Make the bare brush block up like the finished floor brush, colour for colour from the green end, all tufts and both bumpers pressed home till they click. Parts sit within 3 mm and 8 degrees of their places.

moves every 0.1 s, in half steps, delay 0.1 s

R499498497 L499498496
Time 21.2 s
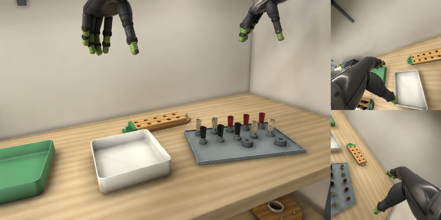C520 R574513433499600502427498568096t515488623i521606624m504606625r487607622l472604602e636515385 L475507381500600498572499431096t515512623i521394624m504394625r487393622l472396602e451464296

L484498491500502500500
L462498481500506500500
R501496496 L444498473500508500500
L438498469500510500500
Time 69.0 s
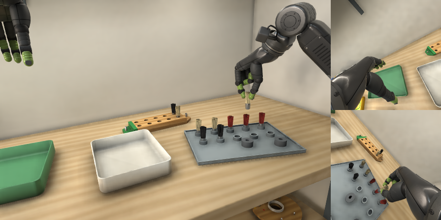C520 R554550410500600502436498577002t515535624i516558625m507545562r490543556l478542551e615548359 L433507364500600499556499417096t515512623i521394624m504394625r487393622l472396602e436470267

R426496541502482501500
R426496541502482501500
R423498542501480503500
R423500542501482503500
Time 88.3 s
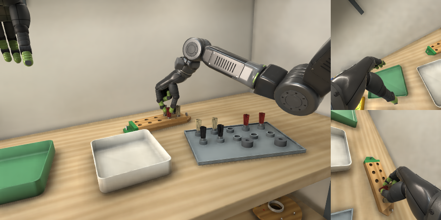C520 R500567434498600502410498543002t516535624i517558625m506545562r490543556l478542551e579538380 L433507364500600499556499417096t515512623i521394624m504394625r487393622l472396602e436469266

hold
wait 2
R501498498
R501500498t503524490i504475488
Rt501508497i501491497
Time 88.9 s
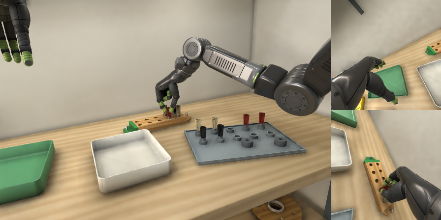C520 R500567434498600502410498543002t516535624i517558625m506545562r490543556l478542551e579538380 L433507364500600499556499417096t515512623i521394624m504394625r487393622l472396602e436469266

Rt500499500i500501500
Rt500499500
Rt500499500i500502500
Rt500499500i500502500
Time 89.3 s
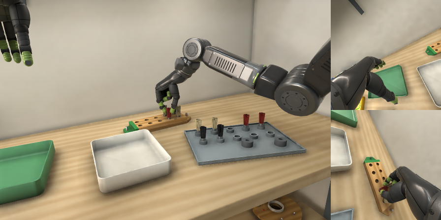C520 R500567434498600502410497543007t516532624i516561625m506545562r490543556l478542551e579538380 L433507364500600499556499417096t515512623i521394624m504394625r487393622l472396602e436469266

Rt500495500i500506500m500500502r500499501l500499501
R503498499t500493500i499506500m500497504r500497503l500500503
Rm500498508r500498506l500499504
Rt500498500i499502500m500498508r500499504
Rm500500503r500500503l501498505
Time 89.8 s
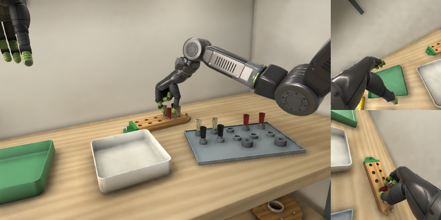C520 R500567434498600502410497543015t515526624i516567625m506543568r490540560l478541554e579538380 L433507364500600499556499417096t515512623i521394624m504394625r487393622l472396602e436469266

Rm500500502r500500502l501498503
Rm500500502r500500502l501499503
Rr500500502
Rm500500502r500500502
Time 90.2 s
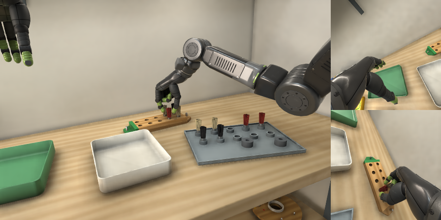C520 R500567434498600502410498543014t515526624i515568625m506542573r490540564l479539559e579538380 L433507364500600499556499417096t515512623i521394624m504394625r487393622l472396602e436469266

Rm500501502r500500502l500500501
R501496498r500500502
R501492496
R501484496
R501474498
R503464499
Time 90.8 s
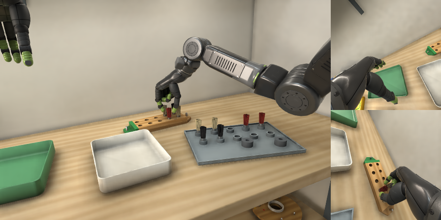C520 R500565434498600502410498543015t515526624i515568625m506543574r490540566l479539560e579537381 L433507364500600499556499417096t515512623i521394624m504394625r487393622l472396602e436469266

R505454497
R515452492500504500500
R532454487500512500500
R553468479500518500500
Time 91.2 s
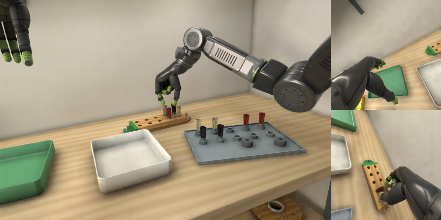C520 R502557433498600502410497544015t515526624i515568625m506543574r490540566l479539560e580537382 L433507364500600499556499417096t515512623i521394624m504394625r487393622l472396602e436469266

R568482472500522500500e543526476
R578496467501522498500
R585500467499524497500
R588500468498524499500
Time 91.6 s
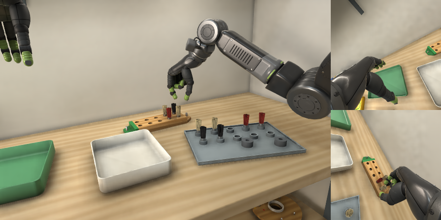C520 R515554428499600503418497557015t515526624i515568625m506543574r490540566l479539560e591542377 L433507364500600499556499417096t515512623i521394624m504394625r487393622l472396602e436469266

R589498466498526499500
R589498466500526500500
R589498466501528498500
R586498467501526498500
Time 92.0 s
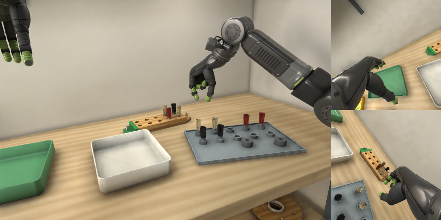C520 R531554422499600503429497570015t515526624i515568625m506543574r490540566l479539560e604546369 L433507364500600499556499417096t515512623i521394624m504394625r487393622l472396602e436469266

R586498467498526499500
R584498468498526499500
R581500470498524499500
R570510472501520498500
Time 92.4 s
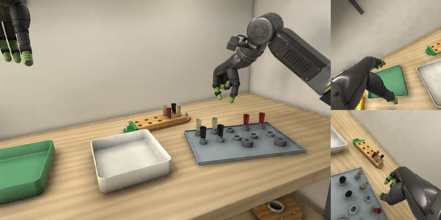C520 R547554416499600503442497582015t515526624i515568625m506543574r490540566l479539560e614548359 L433507364500600499556499417096t515512623i521394624m504394625r487393622l472396602e436470266

R558528477501514498500
R539542483501510498500e525512443
R523548488498504499500
R508548494
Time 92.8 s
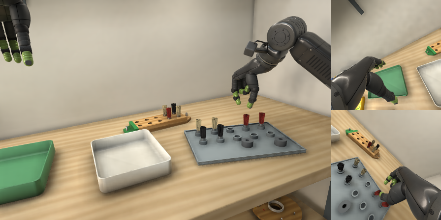C520 R557560412500600503450497587015t515526624i515568625m506543574r490540566l479539560e620550349 L433507364500600499556499417096t515512623i521394624m504394625r487393622l472396602e436470267

R503540499
R500530500
R498518499
R499508497
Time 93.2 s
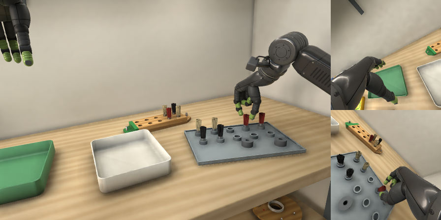C520 R558568412500600502450498587015t515526624i515568625m506543574r490540566l479539560e621551345 L433507364500600499556499417096t515512623i521394624m504394625r487393622l472396602e436470267

hold
hold
hold
Rt500504500i500495500
hold
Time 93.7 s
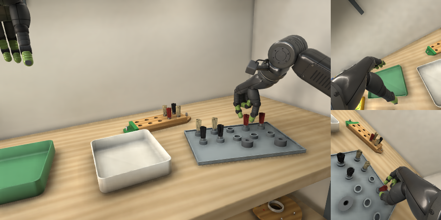C520 R558569412500600502450498587015t515526624i515567625m506543574r490540566l479539560e621551345 L433507364500600499556499417096t515512623i521394624m504394625r487393622l472396602e436470267

Rt500504500i500495500
Rt499504500i500495500
Ri500495500
Rt500503500i501495500
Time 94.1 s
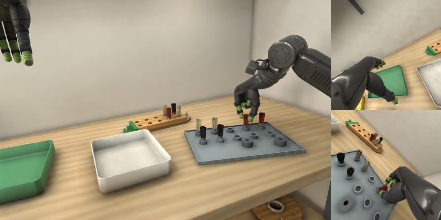C520 R558568412500600502450498587006t515531624i515561626m506543574r490540566l479539560e621551345 L433507364500600499556499417096t515512623i521394624m504394625r487393622l472396602e436470267

Rt501505499i501493498
Rt502517494i503483493m500500497r500500498l500500498
Rt503528488i505474487r500500497l501500497
Rt504530487i506472486m500500497r500500497
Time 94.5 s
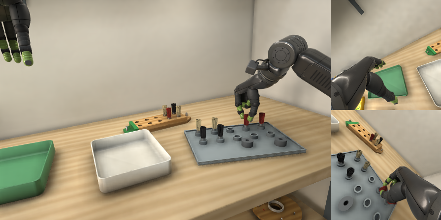C520 R558568412500600502450498587004t515533624i516558625m507544573r490540565l479539559e621551345 L433507364500600499556499417096t515512623i521394624m504394625r487393622l472396602e436470267

Rt504530487i506472486m500500497r500500497l501501497
Rt503526489i505474488m500500497r500500497
Rt502518494i503482493m500500497r500500497l500500498
Rt502514496i503485495m500500497r500500497l500500498
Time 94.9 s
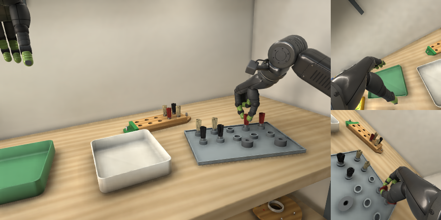C520 R558568412500600502450498587003t515534624i516558625m507544569r490540561l479540555e621551345 L433507364500600499556499417096t515512623i521394624m504394625r487393622l472396602e436470267

Rm500500497l500500498
Rm500500497r500501497l500501498
R501496498
R501492498t501515495i501485494m500500497l500501498
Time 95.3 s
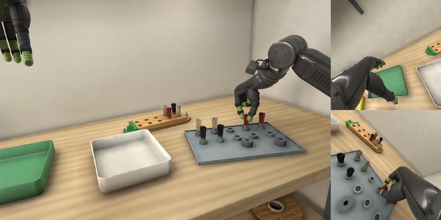C520 R558568412500600502450498587003t515533624i517558626m507544565r490540558l479540553e621551345 L433507364500600499556499417096t515512623i521394624m504394625r487393622l472396602e436470267

R499484497
R499476497t502515495m500501498r500501499l500501499
R498468499
R500462500
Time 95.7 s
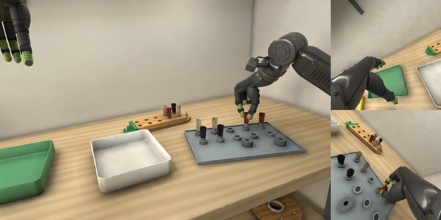C520 R558566412500600502450498587004t515533624i516558625m507544563r490541557l478542551e621551347 L433507364500600499556499417096t515512623i521394624m504394625r487393622l472396602e436470267

R501454498r499502499
R499448497
R491442501500496500500
R479442506500492500500
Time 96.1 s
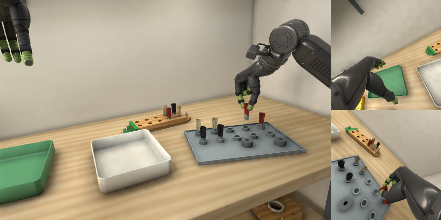C520 R558557412500600502450498587004t515533624i516558625m507545563r490543556l478542551e619549353 L433507364500600499556499417096t515512623i521394624m504394625r487393622l472396602e436470267

R460456512500488500500
R443474519500484500500
R429488525500482500500
R423492530500480500500
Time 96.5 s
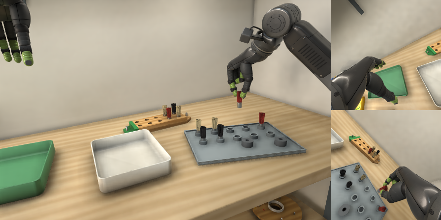C520 R549550415500600502442498582004t515533624i516558625m507545563r490543556l478542551e612547364 L433507364500600499556499417096t515512623i521394624m504394625r487393622l472396602e436470267

R421494531500478500500
R418496532502478501500t502519493i503482493
R418496532501478503500t503522491i504479491
R416498532501478503500t503526490i505476489
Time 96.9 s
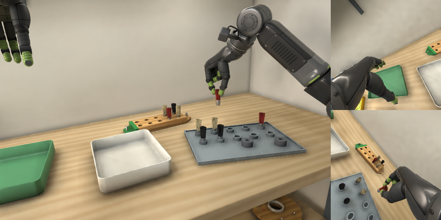C520 R534549422501600502431499573004t516533624i516558625m507545563r490543556l478542551e601544374 L433507364500600499556499417096t515512623i521394624m504394625r487393622l472396602e436470267

R414498531499478502500t503528488i505473487
R413500528501478503500t504531486i506470484
R415498529501480503500t504532485i506469483
R419498530502480501500
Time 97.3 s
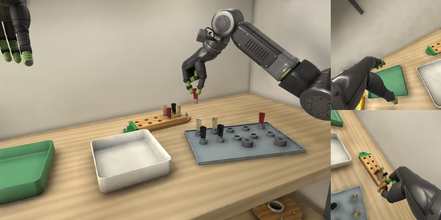C520 R518549428500600502421498562003t516534624i516558625m507545563r490543556l478542551e589539380 L433507364500600499556499417096t515512623i521394624m504394625r487393622l472396602e436470266

R421496531502478501500i506469483
R423498530501478503500
R427498525501480503500
R429498523499482502500
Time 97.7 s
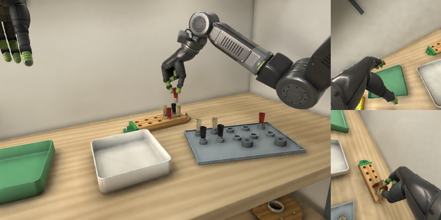C520 R503549434499600502413498550002t515534624i516558625m507545563r490543556l478542551e577533386 L433507364500600499556499417096t515512623i521394624m504394625r487393622l472396602e436470266

R436502521502486501500
R446512518501492503500
R462526513501496503500
R477538507
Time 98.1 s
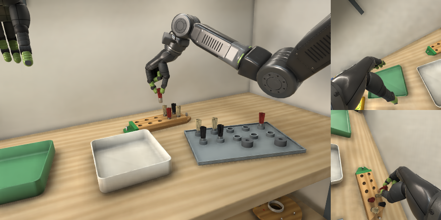C520 R491551439499600502410498543002t515534624i516558625m507545563r490543556l478542551e569528387 L433507364500600499556499417096t515512623i521394624m504394625r487393622l472396602e436470266

R489540503
R496538499t503525489i505475488
R501530498t502517494i503483493m500501499r500501499l500500499
R503526499t502514495i503486494
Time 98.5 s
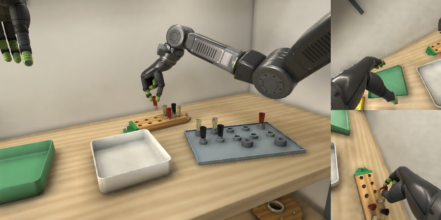C520 R489559440498600502409498542003t515534624i516558625m507545562r490543556l478542551e568529386 L433507364500600499556499417096t515512623i521394624m504394625r487393622l472396602e436470266

R503518499
R503510499m500500501l500500501
hold
R501500498
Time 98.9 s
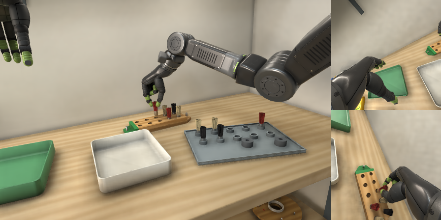C520 R489562440498600502409497542004t516534624i517559625m507546562r490544555l478542550e568530385 L433507364500600499556499417096t515512623i521394624m504394625r487393622l472396602e436470266

hold
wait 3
R501498498
R499498496
R499500496
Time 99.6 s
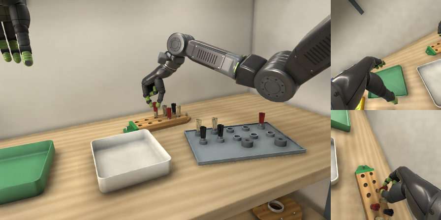C520 R489563440498600502409497542004t516534624i517559625m507546563r490544555l477542551e568530385 L433507364500600499556499417096t515512623i521394624m504394625r487393622l472396602e436470266

R499502496
R501506498
R501508498
R501508498
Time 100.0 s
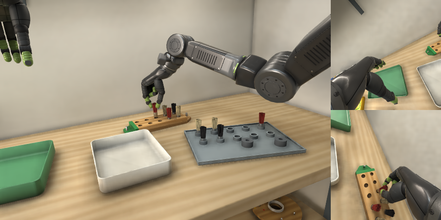C520 R488564439498600502409497542004t516534624i517559625m507546563r490544555l477542551e568530385 L433507364500600499556499417096t515512623i521394624m504394625r487393622l472396602e436470266

R501506498
R501506498
R501506498
R501506498
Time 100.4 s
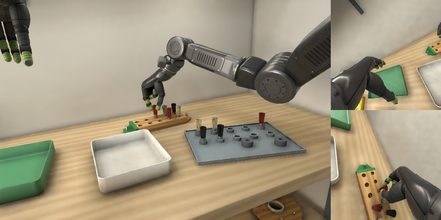C520 R488566439498600502409497542004t516534624i517559625m507546563r490544555l477542551e568531384 L433507364500600499556499417096t515512623i521394624m504394625r487393622l472396602e436470266

R503506499t503514496r500499501l501500500
R503506499
R501506498
hold
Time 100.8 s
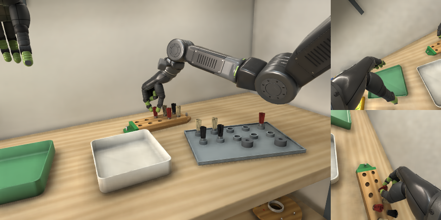C520 R488567440498600502409497542004t517534624i517558625m507546563r490543556l478542551e568531384 L433507364500600499556499417096t515512623i521394624m504394625r487393622l472396602e436470266

Rt503518493i502482493
R501502498t503522492i502479492
Rt503525490i503477490
R501500498t504530486i505472486
R503498499t505533484i506470484
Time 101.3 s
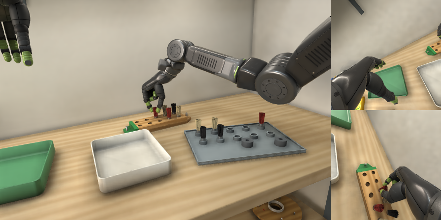C520 R488567439498600502409497542004t516533624i516557625m507546563r490543556l478542551e568531384 L433507364500600499556499417096t515512623i521394624m504394625r487393622l472396602e436470266

R503494499
R502492501
R500490500t504529487i505472486
R501490498t503521492i503480491m500500499r500501499
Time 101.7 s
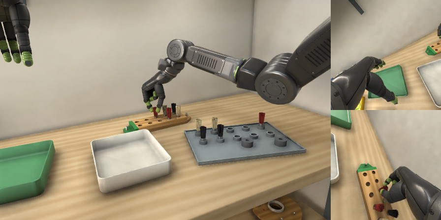C520 R488567440498600502409498542003t516534624i516557625m507546563r490543556l478542551e568531384 L433507364500600499556499417096t515512623i521394624m504394625r487393622l472396602e436470266

hold
Rt503525490i504477490
Rt503528487i505474487m500499500
Rt503531486i505471485
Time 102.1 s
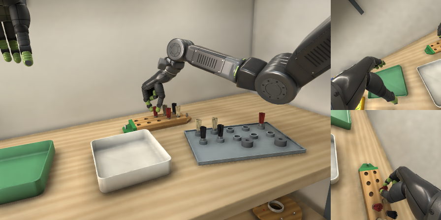C520 R488567439498600502409497542003t517534624i517557625m507546562r490544555l478542551e568531384 L433507364500600499556499417096t515512623i521394624m504394625r487393622l472396602e436470266

Rt504532484i505469483
hold
hold
R501498498
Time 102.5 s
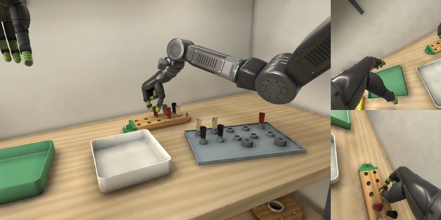C520 R488567439498600502409497542002t518534624i516557625m507545562r490544555l478542551e568531384 L433507364500600499556499417096t515512623i521394624m504394625r487393622l472396602e436470266

R501500496t502524490i505476489
R501500496t500509497i501491497
Rt500499500i500501500
Rt500499500i500501500
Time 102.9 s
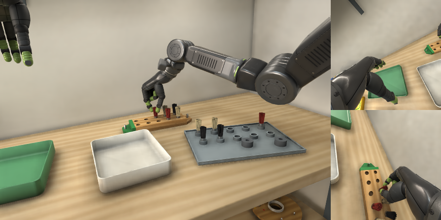C520 R488567439498600502409497542004t518533624i516558625m507545562r490544555l478542551e569531384 L433507364500600499556499417096t515512623i521394624m504394625r487393622l472396602e436470266

Rt500499500i500501500
Rt500499500i500502500
Rt499495500i499506500m500500502r500499501l500499501
Rt498493500i499507500m500500504r500497503
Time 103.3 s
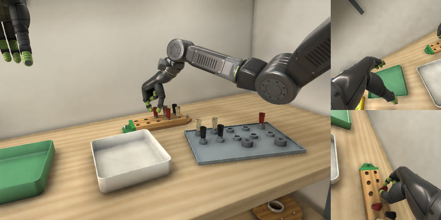C520 R488567439498600502409497542009t517530624i516562625m507545562r490543556l478542551e568531384 L433507364500600499556499417096t515512623i521394624m504394625r487393622l472396602e436470266

Rt498495500m500497506r500498506l501498505
Rm499500505r500499504l501499504
Rt499500500m499500503r500499507l501499506
Rm500500502
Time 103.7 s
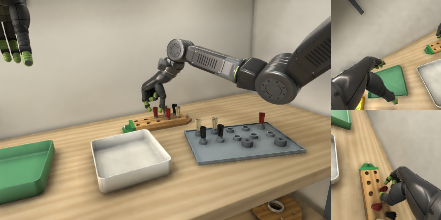C520 R488567439498600502409497542016t516525624i515568626m506544568r490541562l479540556e568531384 L433507364500600499556499417096t515512623i521394624m504394625r487393622l472396602e436470266

Rm500500502r500499503l500499503
Rm500500502r500500501
Rm500500502r500500501l500500501
Rm500500502
R501496498m500500502
R503490499m500500502
R502482501m500500502
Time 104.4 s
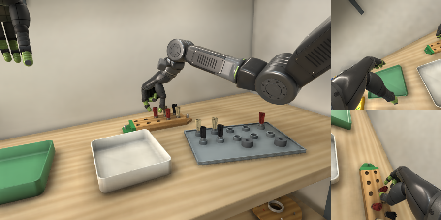C520 R488567439498600502409497542015t515525624i515568626m506543572r490540566l479539560e568531384 L433507364500600499556499417096t515512623i521394624m504394625r487393622l472396602e436470266

R502474501
R503464499m500501501
R504452495500504500500
R516448490500508500500
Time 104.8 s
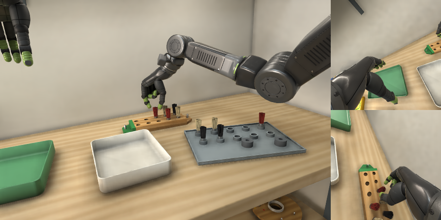C520 R488562439498600502410497543015t515525624i515568626m507543574r490540566l479539560e568530385 L433507364500600499556499417096t515512623i521394624m504394625r487393622l472396602e436470266

R532454479500516500500
R550468468500520500500e533530483
R560484457500524500500
R570494453498526499500
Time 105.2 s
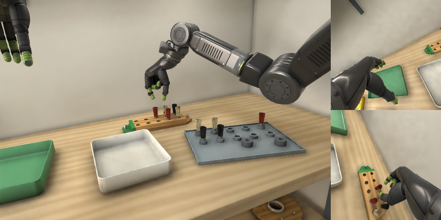C520 R495554435498600503415497552016t515525624i515568626m507544574r490540566l479539560e574535383 L433507364500600499556499417096t515512623i521394624m504394625r487393622l472396602e436470266

R577500450499528497500
R580500448499528497500
R581502444501528498500
R581502446500528500500
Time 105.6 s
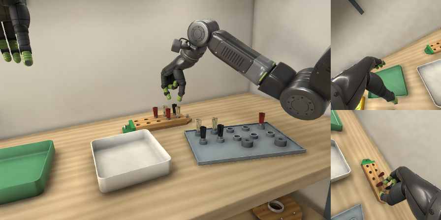C520 R509554426499600503426497567016t515525624i515568626m507544574r490540566l479539560e586543376 L433507364500600499556499417096t515512623i521394624m504394625r487393622l472396602e436470266

R582500449498528499500
R579500450498528499500
R573502450499528497500
R563514455499524497500
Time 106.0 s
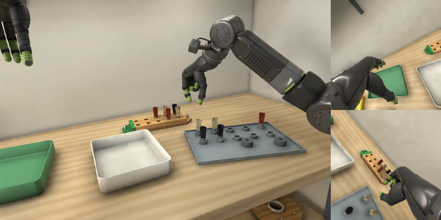C520 R523554416499600503440497580016t515525624i515568626m507544574r490540566l479539560e597548367 L433507364500600499556499417096t515512623i521394624m504394625r487393622l472396602e436470266

R552528464499520497500
R537542476498514499500
R521548486
R511548493500502500500
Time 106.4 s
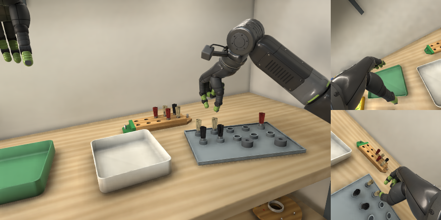C520 R532560410500600503450498587016t515525624i515568626m507544574r490540566l479539560e604551359 L433507364500600499556499417096t515512623i521394624m504394625r487393622l472396602e436470267

R505542497
R503530499
R502518501
R501510498
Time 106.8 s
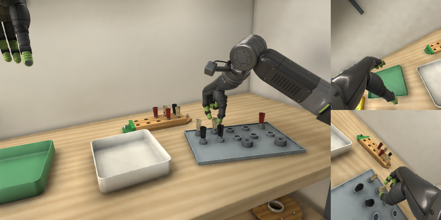C520 R533568410500600503450498587016t515525624i515568626m507544574r490540566l479539560e607552355 L433507364500600499556499417096t515512623i521394624m504394625r487393622l472396602e436470267

hold
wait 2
R501496498
Rt500502500i500496500
R501494498t500504500i501494500
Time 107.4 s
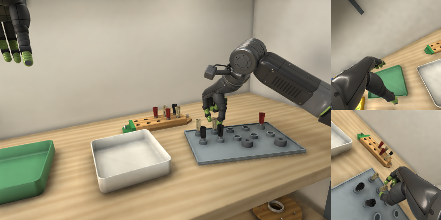C520 R533569410500600503450498587016t515525624i515568626m507544574r490540566l479539560e607552355 L433507364500600499556499417096t515512623i521394624m504394625r487393622l472396602e436470267

Ri501494500
Rt500504501i501494500
Rt499503500i500494500
Rt499504500i500494500
